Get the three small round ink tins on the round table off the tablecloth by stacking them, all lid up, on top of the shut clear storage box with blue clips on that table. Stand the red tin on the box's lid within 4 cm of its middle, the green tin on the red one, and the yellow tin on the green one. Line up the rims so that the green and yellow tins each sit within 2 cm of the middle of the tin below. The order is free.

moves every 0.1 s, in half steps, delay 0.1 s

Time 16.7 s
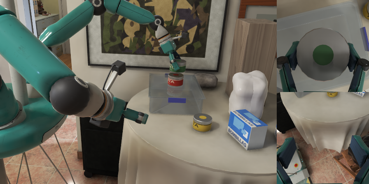C522 R494578406543551574584507446096e412517394 L549594567550585483469499405076e450526572

L496524518
L496516505
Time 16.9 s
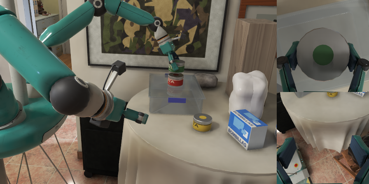C522 R494578406543551574584507446096e412517394 L549596570550585483469499405076e451527572

hold
hold
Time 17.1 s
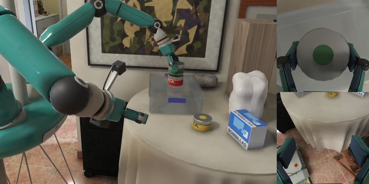C522 R494578406543551574584507446096e412517394 L549598571550585483469500405076e451527573

hold
hold
